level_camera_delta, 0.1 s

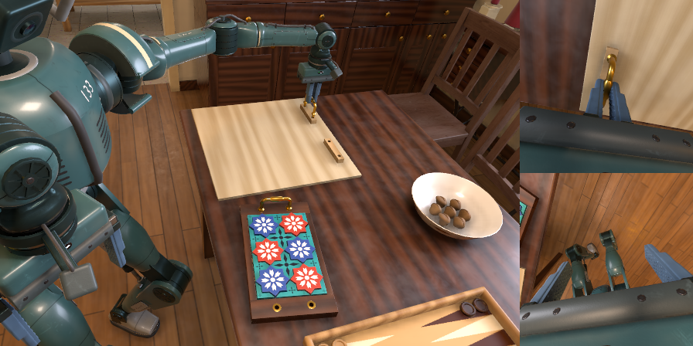R -185 412 216, 0 100 0, -54 0 -84, 110. L 219 623 1038, 0 100 0, -95 0 -30, 10. Base. Camera 701, 5 68 73, 100 -8 0

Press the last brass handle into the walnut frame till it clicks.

L496483475500494500490 B500500500
